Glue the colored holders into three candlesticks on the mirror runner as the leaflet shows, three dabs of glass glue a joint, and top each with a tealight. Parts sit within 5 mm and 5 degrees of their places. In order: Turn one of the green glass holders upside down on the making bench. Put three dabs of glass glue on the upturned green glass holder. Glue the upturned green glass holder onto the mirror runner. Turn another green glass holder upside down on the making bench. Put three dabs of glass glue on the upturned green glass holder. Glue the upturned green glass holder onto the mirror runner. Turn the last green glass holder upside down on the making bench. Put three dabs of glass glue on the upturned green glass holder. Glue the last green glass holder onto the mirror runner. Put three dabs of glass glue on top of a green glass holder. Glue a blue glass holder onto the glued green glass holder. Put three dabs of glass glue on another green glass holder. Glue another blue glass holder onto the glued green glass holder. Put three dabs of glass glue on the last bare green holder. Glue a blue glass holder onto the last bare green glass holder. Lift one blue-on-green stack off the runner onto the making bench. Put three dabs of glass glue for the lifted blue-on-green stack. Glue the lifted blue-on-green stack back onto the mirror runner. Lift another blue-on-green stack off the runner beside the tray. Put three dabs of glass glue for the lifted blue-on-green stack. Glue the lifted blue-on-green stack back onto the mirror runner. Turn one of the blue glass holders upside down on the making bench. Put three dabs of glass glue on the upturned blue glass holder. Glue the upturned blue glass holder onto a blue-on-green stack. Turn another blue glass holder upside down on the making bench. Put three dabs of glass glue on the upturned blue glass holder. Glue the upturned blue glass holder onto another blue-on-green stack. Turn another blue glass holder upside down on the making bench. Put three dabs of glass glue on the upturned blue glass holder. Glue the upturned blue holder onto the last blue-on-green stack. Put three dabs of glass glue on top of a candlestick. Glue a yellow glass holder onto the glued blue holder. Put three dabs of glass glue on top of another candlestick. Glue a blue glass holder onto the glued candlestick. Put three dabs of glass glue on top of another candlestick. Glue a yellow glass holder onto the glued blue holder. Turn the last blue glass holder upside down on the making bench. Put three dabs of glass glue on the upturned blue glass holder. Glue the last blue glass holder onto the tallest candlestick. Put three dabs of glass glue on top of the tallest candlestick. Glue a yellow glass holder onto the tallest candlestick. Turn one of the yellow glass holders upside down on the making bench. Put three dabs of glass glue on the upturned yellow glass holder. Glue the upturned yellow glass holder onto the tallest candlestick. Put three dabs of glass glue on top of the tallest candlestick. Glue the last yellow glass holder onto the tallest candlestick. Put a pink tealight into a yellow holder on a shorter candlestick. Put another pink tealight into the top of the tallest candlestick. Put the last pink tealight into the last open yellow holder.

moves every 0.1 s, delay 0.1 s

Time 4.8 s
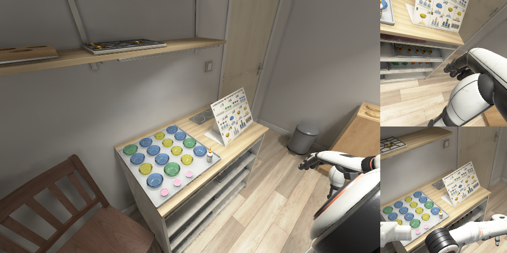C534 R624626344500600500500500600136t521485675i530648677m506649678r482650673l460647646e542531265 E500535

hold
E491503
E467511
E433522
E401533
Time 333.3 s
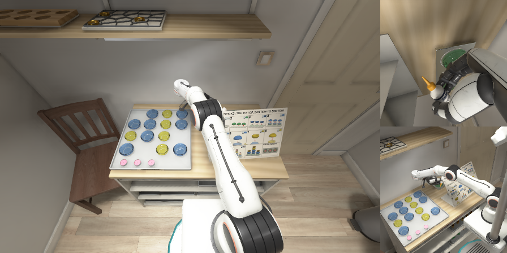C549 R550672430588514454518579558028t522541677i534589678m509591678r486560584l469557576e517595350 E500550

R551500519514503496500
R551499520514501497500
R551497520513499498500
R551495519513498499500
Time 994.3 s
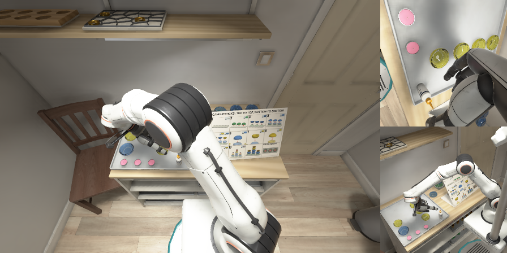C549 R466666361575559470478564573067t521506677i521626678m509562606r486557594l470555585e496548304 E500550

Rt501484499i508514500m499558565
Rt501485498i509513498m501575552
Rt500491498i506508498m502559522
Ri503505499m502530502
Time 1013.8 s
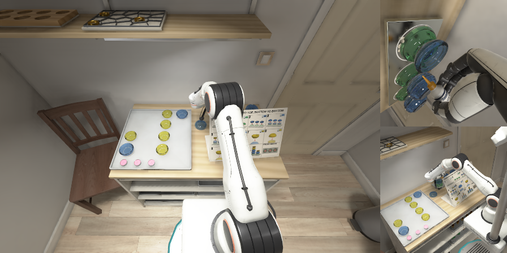C549 R570672449598522499491543590026t522541677i533589678m509590678r486561580l469559573e526572344 E500550

R498502498
R499502497
R499500498
hold
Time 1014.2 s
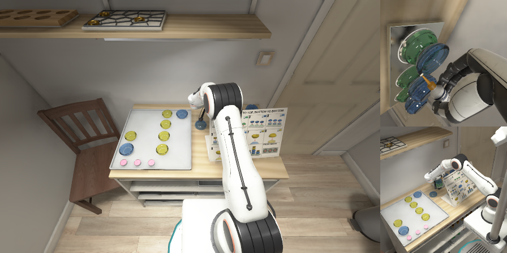C549 R568673449598522499491543590026t522541677i533589678m509590678r486561580l469559573e525573344 E500550

hold
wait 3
R502497499t500512498r500501499l501500499
R502494500t499510498i500495499m500494498
R501492502t499509498i500496499m500495498
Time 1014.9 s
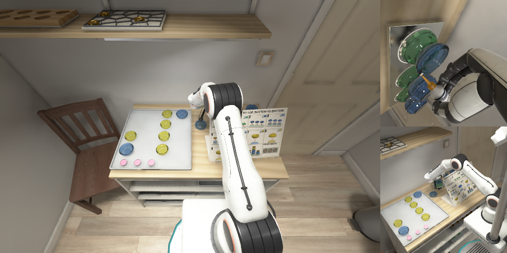C549 R569672449598522499491543590027t522541677i533589678m509589678r486561580l469559572e525573344 E500550

R499493504t499509498
R494495508t500508498i499497499l500500501
R490499511r499500501
R489501512m500496498
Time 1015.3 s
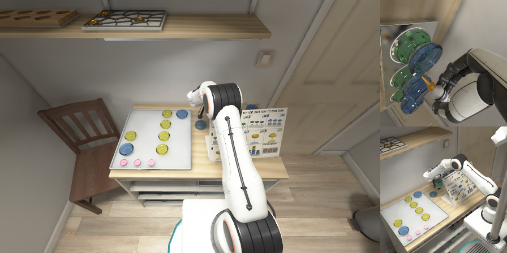C549 R567670452597522499491543590027t521540677i534589678m509590678r486561580l469559573e525574344 E500550

R489500513m500496499r500499502l501499501
R489500512500500500500t500507499i500497500l501499502
R488500512
R488500512r500500501
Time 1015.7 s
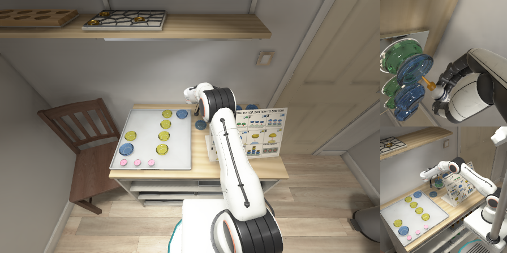C549 R562671458598522498492544589028t521540677i534589678m509590678r486560582l469558574e522580347 E500550

R488500512
R492500510
R494500507
hold
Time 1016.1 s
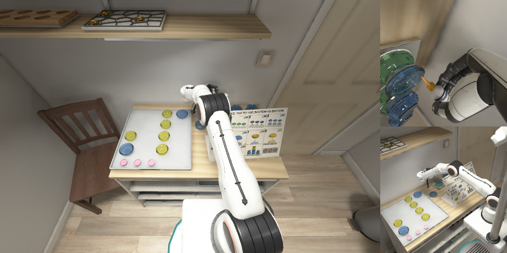C549 R557672463598522498492544589028t521540677i534589678m509590678r486560583l469558575e520587349 E500550

hold
R501498499
hold
hold
hold
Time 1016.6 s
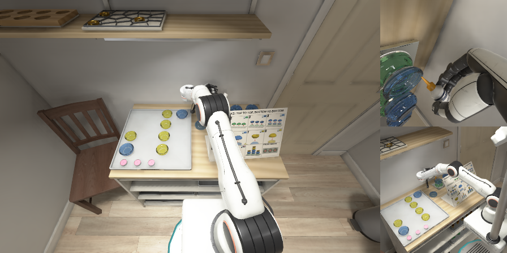C549 R556671463598522499491544590028t521540677i534589678m509590678r486560583l469558575e520588349 E500550

Rt501511497i499496498m499494498r500499501
Rt502515496i499494498m499493497r500500499
Rr500501498l501500499
Ri499493498m500492497r500501497l500501498
hold
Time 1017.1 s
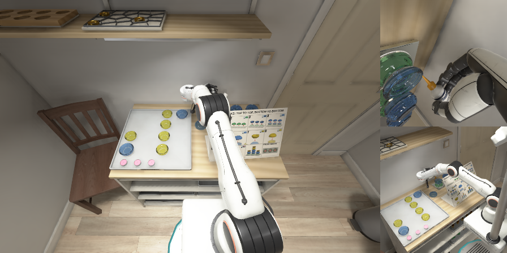C549 R556671463598522499491544590027t522541677i534589678m509590678r486560582l469558575e520587349 E500550

hold
hold
R500500499
R499501499
R498502498t500514496r499501499l501500499
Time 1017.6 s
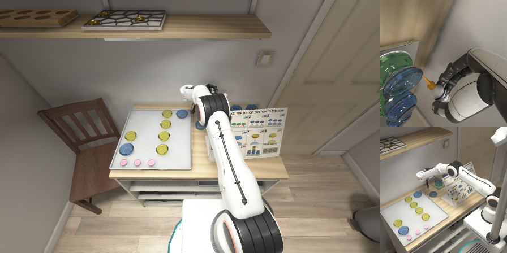C549 R556672464598522499491544590026t522541677i534589678m509590678r486560580l469559573e520588349 E500550

R498502497
R498502497
hold
hold
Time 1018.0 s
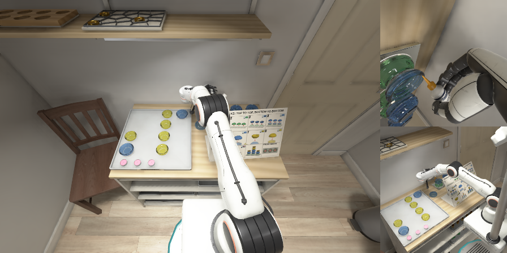C549 R555673463598522499491544590026t522541677i534589678m509590678r485561580l469559572e519588349 E500550

R501499499
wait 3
R502497500t500512497i499494499m499494498
R503495501t500510498i499495499
R506494502t500509498i500496499m500495498
R509494503
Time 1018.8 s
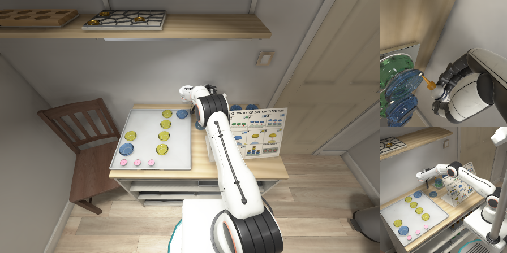C549 R556672463598522499491544590027t522541677i533589678m508590678r485561580l469559572e519588349 E500550

R512496506t500508498m500496499l500500501
R514499508i499497499r500500501l501500501
R513501506r500499501
R509500504t500507498r500499502l501499501
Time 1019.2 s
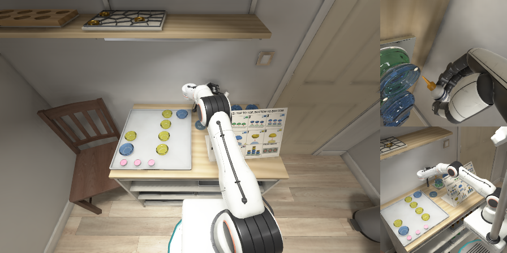C549 R560671466598522499491544589027t521541677i534589678m509590678r485561580l468559573e522590350 E500550

R504498502l501499502
Rt500507499
Rr500500501
hold
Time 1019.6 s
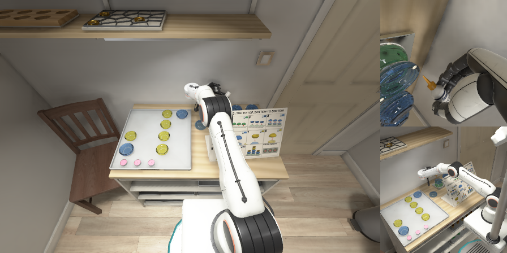C549 R562671468598522499491544589028t521540677i533589678m509590678r486560582l469558575e523591351 E500550

Rt500509498i500496499l501500501
Rt500513497i499494499m500494498l501500500
Rt501515496i499493498m500493497r500500498l500501499
Rr500501497l500501498
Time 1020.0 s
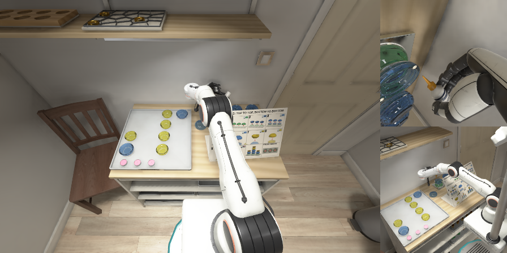C549 R562671468598522499491544590027t521541677i534589678m509590678r486560583l469558575e523591351 E500550

Rl500501498
hold
hold
hold
R501501499
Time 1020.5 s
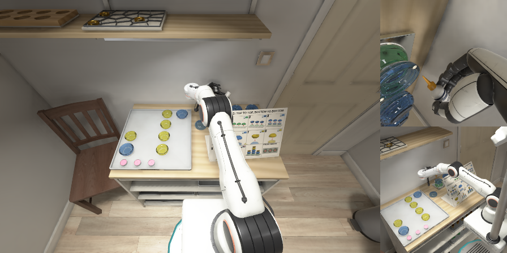C549 R562671468598522499491544590026t521541677i534589678m509590678r486561580l469559573e523591351 E500550

R500502499
R499503499
R498502498
R499502498
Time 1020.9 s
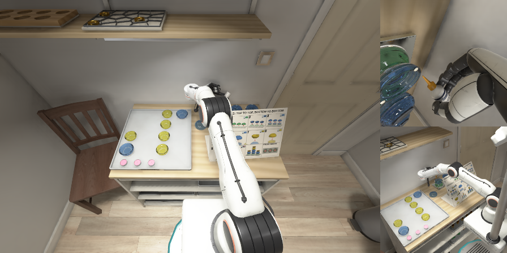C549 R562673468598522499491544590026t521541677i534589678m509590678r486561580l469559573e522591351 E500550

R500500498
hold
hold
hold
hold
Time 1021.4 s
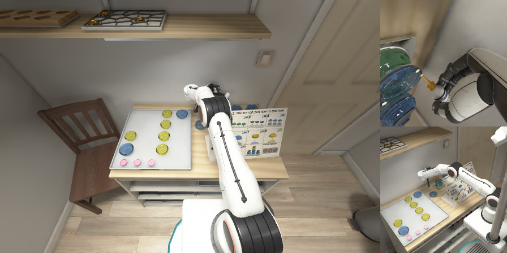C549 R562673467598522499491544590026t521541677i534589678m509590678r486561580l469559573e522592351 E500550

hold
R500496499t501512498i499495499m499494498r500501499l500500499
R500492499t501510498
R501485499t501509498i500496499m500495498
R501480498499500500500l501500500
R499479496497500499500t500508498r499499500l501500501
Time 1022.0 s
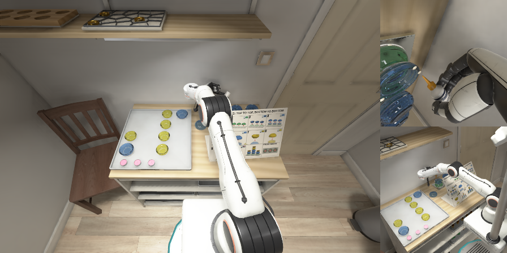C549 R561670467598522499491544589027t522541677i533589678m509590678r486562579l468559572e522590350 E500550

R495481493495500498500m500496499r500499501
R490488490492499496500t500508498i499497499l501499502
R486494486488499494500r500499502
R484500482486499493500t500507498
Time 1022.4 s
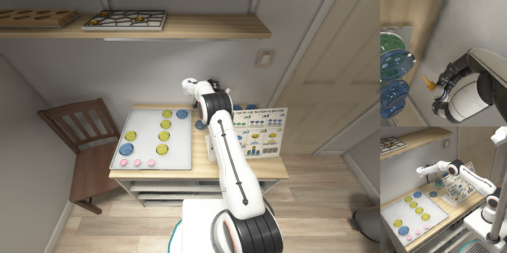C549 R559663465598519499492551586027t522541677i534589678m509590678r486561580l469559573e521585348 E500550

R482502480485498493500l501500501
R480503479484498493500t500507499r500500501l501500501
R479503479483498493500
R477504478483497494500
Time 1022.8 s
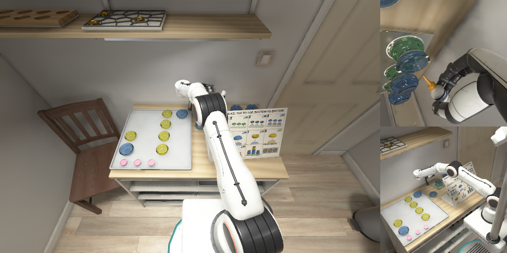C549 R551663457600508499495569572028t522540677i534589678m509590678r486560582l469558574e516586347 E500550

R476503476484497494500
R476502475484497494500
R476503475484496495500
R475503474484495495500
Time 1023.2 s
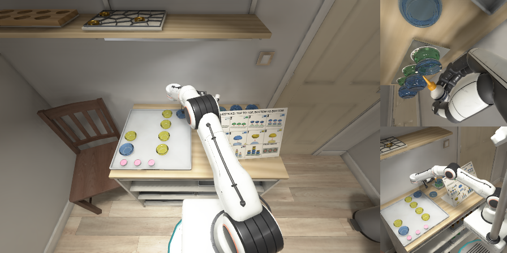C549 R540664448600499505499585552028t522540677i534589678m509590678r486560583l469558575e510586345 E500550

R474502473485495494500
R474501470485494494500
R473500468486493494500
R473498465487492494500
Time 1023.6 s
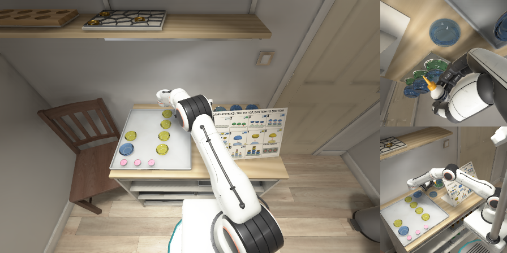C549 R529666437599493516502595531028t522540677i534589678m509590678r486560583l469558575e504584341 E500550

R474497463487491494500
R477497462488490493500
R479498461490489493500
R481498460490488493500
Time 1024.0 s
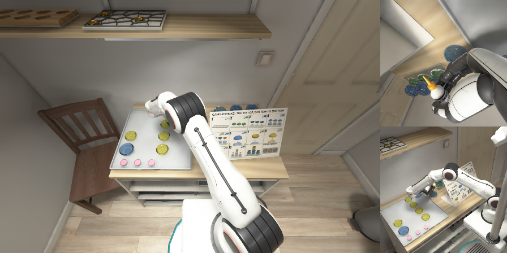C549 R517665423594488533509599512028t522540677i534589678m509590678r486560583l469558575e497575334 E500550

R482496460490488493500
R485497461491488493500m499496498r500499501l500500501
R488498462491488494500
R491499463491489494500
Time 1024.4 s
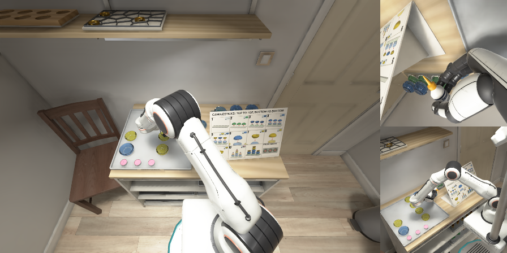C549 R508664407583484553518598500028t522540677i534589678m509590678r486560583l469558575e492566323 E500550

R493499464491489493500
R495500467490489492500
R496501469490488492500
R497501471490489492500
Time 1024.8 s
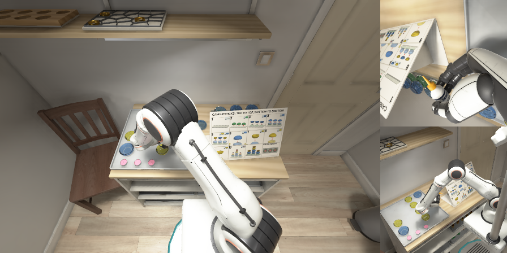C549 R503664393570485570529595490027t522540677i534589678m509590678r486559584l469558576e490559314 E500550

R498501473490490491500
R497501476490490491500
R497501478490490491500
R497501480489491490500
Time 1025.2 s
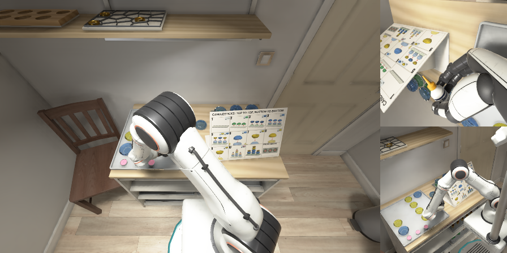C549 R501665382555489583544588483027t521540677i533589678m509590678r486559584l469558576e488555306 E500550

R497502483490492489500
R496503485490492489500
R496503485490492489500
R495502486489492489500
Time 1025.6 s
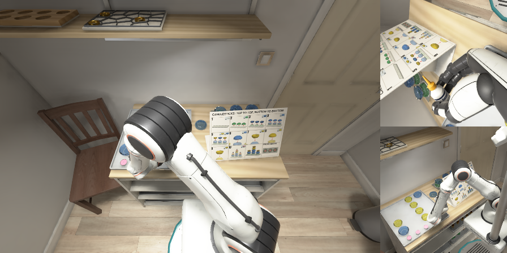C549 R498667374541496591560576477027t521540677i533589678m509590678r486559584l469558576e486554302 E500550

R495503487489493489500
R494504489490493489500
R494505488490493488500
R494505488490493488500
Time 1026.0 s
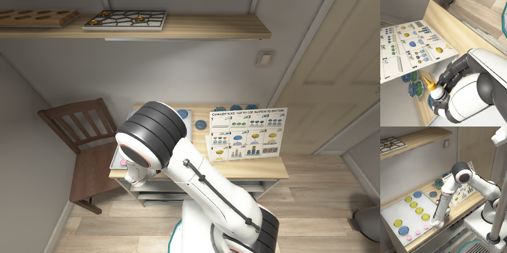C549 R494669369529506595575560473027t521540677i533589678m509590678r486559584l469558576e484554298 E500550

R495505489490494488500
R495505489490494488500
R493505489489494488500
R493505489489494488500
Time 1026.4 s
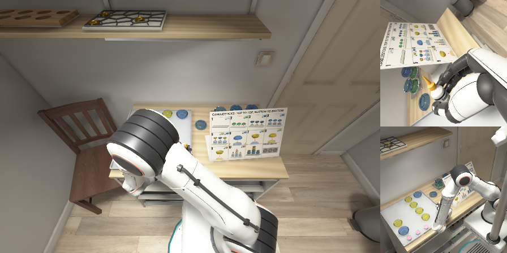C549 R491672364521516596588540474027t521540677i533589678m509590678r486559584l469558576e480556295 E500550

R494506489490495488500
R494507489490495487500
R494507490489495488500
R495507490490495489500
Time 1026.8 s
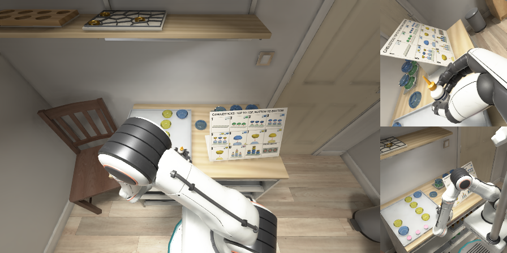C549 R488676359518529594595518477027t521540677i533589678m509590678r486559584l469558576e477558292 E500550

R495508491491495490500
R496511493494497493500
R498514496497498496500
R500516499498499498500
